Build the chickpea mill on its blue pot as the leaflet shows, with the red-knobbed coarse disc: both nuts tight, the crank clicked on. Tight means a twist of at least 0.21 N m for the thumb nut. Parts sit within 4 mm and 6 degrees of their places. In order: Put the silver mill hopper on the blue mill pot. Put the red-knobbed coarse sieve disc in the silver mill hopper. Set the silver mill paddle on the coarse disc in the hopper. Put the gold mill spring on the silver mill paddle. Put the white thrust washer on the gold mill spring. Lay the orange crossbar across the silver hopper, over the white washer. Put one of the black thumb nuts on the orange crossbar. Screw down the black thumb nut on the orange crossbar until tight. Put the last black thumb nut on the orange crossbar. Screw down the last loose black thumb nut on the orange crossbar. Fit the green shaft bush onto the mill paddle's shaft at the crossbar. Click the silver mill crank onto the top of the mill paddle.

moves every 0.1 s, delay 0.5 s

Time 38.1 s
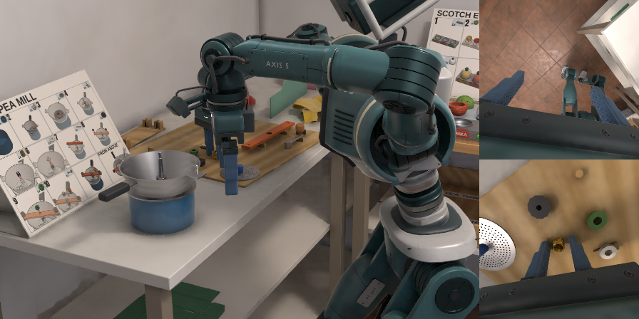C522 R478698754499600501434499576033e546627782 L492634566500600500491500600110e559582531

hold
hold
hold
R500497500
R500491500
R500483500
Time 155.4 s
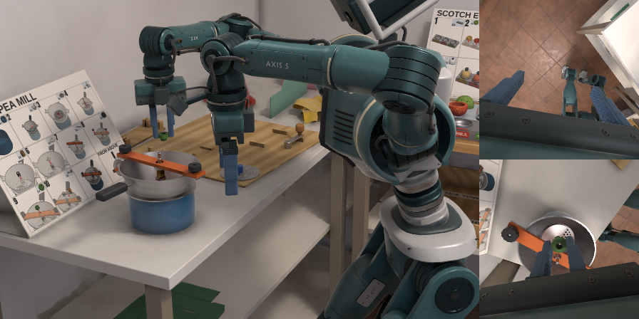C522 R453654675501600501598499520024e493611737 L492635566500600500491500600110e559582531

R500500500
hold
R500500500
R500504499
R500508498
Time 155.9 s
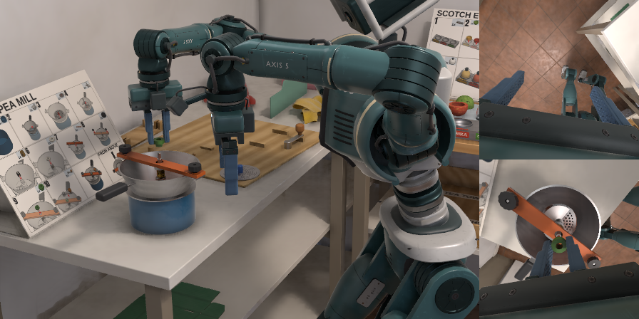C522 R452653664501600501596499527024e489610727 L492635566500600500491500600110e559582531

R499509498
R499508499
R500508500
R500508501
R500508501
R500508500
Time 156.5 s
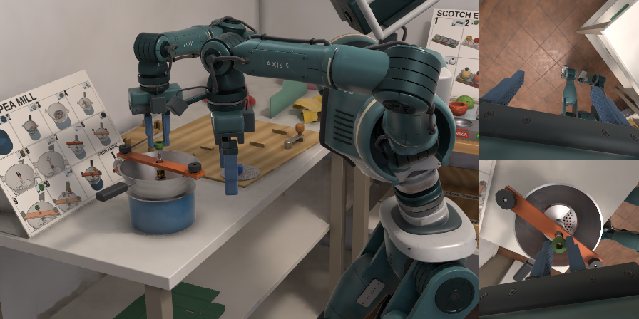C522 R452655663501600501596499527024e489611727 L492634566500600500491500600110e559582531

R499507499
R499505499500499500500
R499504500500492500500
R499503501500485500500
R499502500500481500500
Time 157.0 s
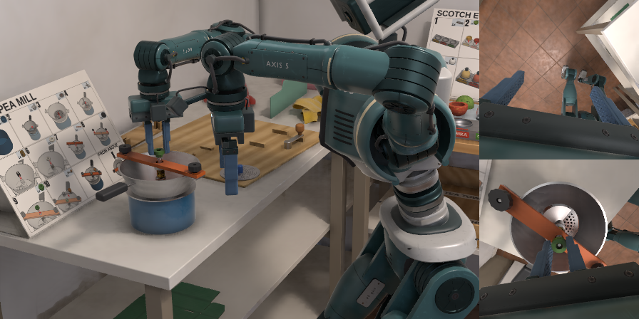C522 R452660663501600501596499527024e489613728 L492634566500600500491500600110e559582531

R500500499500481500500
R501500499500481500500
R501500500500481501500
R500500502500481501500
R500500502500481500500
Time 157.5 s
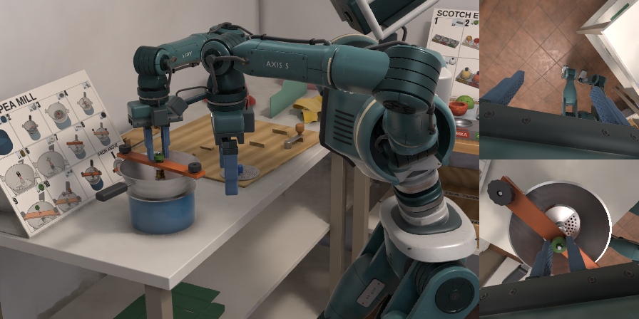C522 R451662663501600501591499541024e488614728 L492634566500600500491500600110e559582531

R499500501500481500500
R498501500500482500500
R499502499500482500500
R501503499500481500500
R501505499500481500500
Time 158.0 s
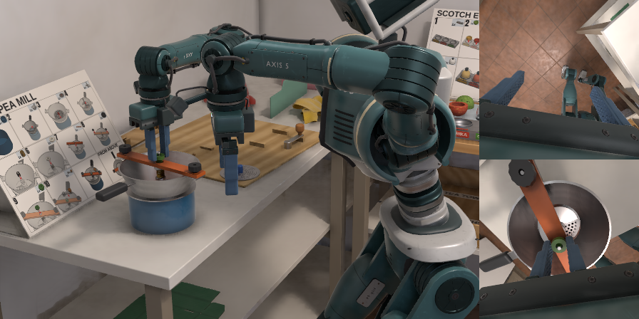C522 R451662663500600501571499571024e488615728 L492634566500600500491500600110e559582531

R501506499500482499500
R500506500500489499500
hold
hold
R500506500500500500514
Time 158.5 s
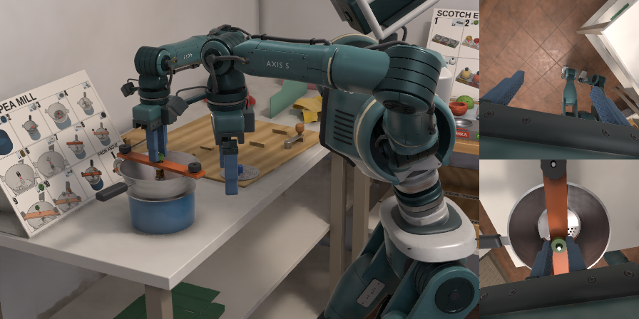C522 R451662663499600501542499591024e488616728 L493634566500600500491500600110e559582531

R500506500500500500511
hold
hold
hold
hold
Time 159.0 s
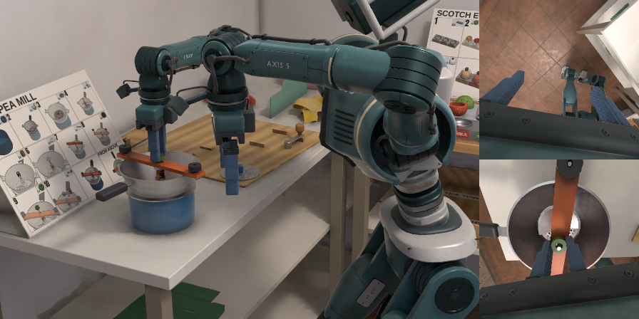C522 R451662663499600501529499596024e488616728 L493634566500600500491500600110e559582531

R500499500
R500496500500500499500
R500493500500500499466
R500494500
hold
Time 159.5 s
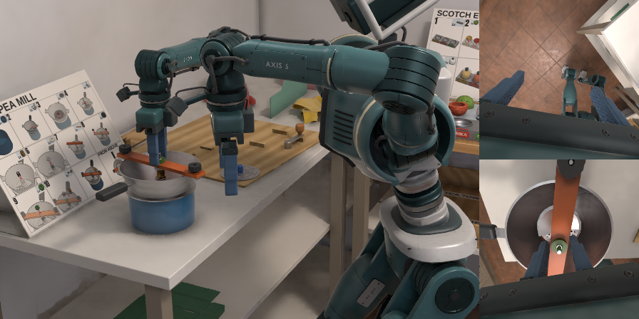C522 R451664663499600501529499596035e488617728 L492635566500600500491500600110e559582531

hold
R500500500
R500497500
R500494501
R500489501
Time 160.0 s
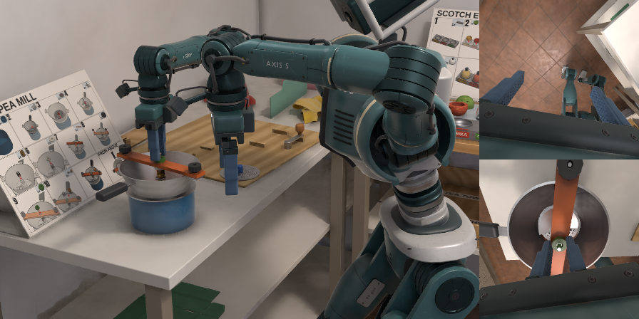C522 R451662663500600501529499596024e488616728 L492634566500600500491500600110e559582531

R500485500
R500481500
R500478500
R501485500
hold
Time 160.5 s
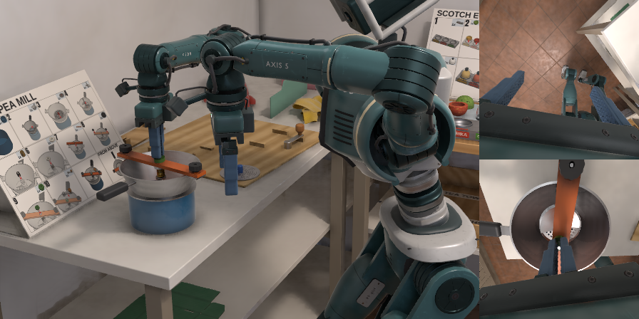C522 R451661663500600501529499596007e488616728 L492635566500600500491500600110e559582531

R500498500
hold
hold
R500500499
R500503498
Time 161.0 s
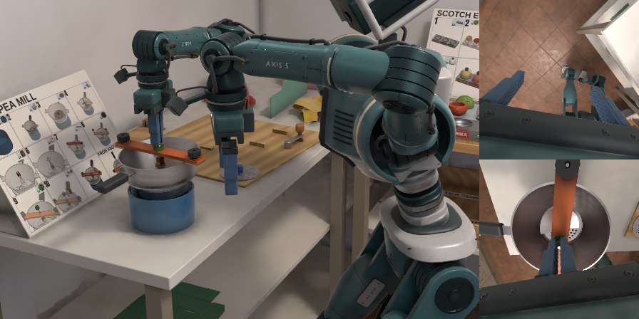C522 R451654663500600501529499596006e489612727 L492634566500600500491500600110e559582531

R500505498
R500505499
R501505500
R501505500
R501505500
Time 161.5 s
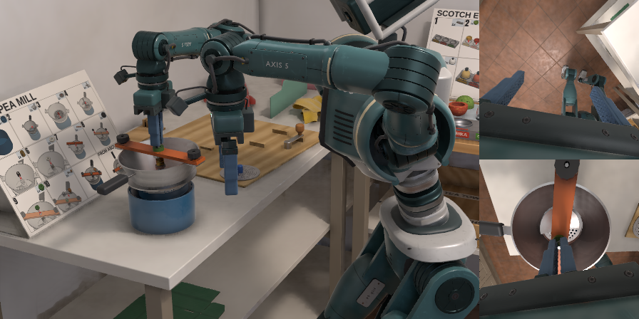C522 R451654663500600501529499596006e489612727 L492634566500600500491500600110e559582531

R500504500
R501503501
R501503501
R501504501
R501505500
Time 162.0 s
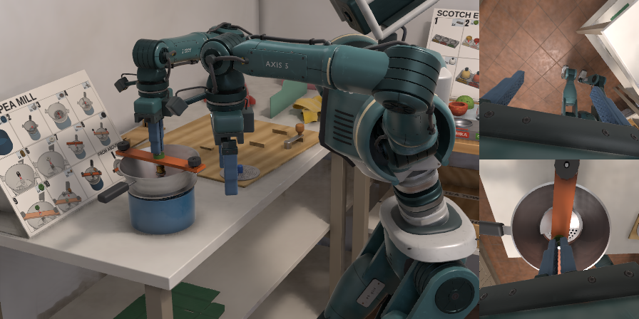C522 R451659663500600501529499596006e488614727 L492635566500600500491500600110e559582531

hold
hold
hold
R501500500
R500500500500500499522
